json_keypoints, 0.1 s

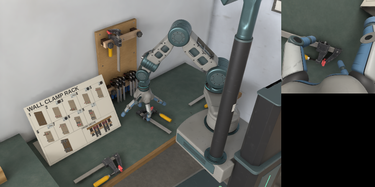R 473 138 40, 0 -2 -100, 97 -23 0, 104, tips 0 -62 157, 122 0 139, 0 61 157, -124 0 138. Base. Camera -533 855 1119, 65 -45 -61, -57 -82 0
{"arm": {"points": [473.6, 140.5, 159.5, 412.8, 152.5, 39.5, 533.6, 124.2, 39.6], "thumb": [0.0, -61.8, 157.0], "index": [122.5, 0.0, 138.6], "middle": [0.0, 61.2, 157.2], "ring": [-123.9, 0.0, 138.3]}, "base": [0.0, 0.0, 0.000]}

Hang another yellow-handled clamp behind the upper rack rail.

{"arm": {"points": [473.2, 140.1, 153.3, 412.8, 152.0, 33.3, 532.9, 123.9, 33.4], "thumb": [0.0, -62.4, 157.0], "index": [123.0, 0.0, 138.1], "middle": [0.0, 61.3, 157.1], "ring": [-124.3, 0.0, 138.3]}, "base": [-0.1, 0.0, 0.000]}
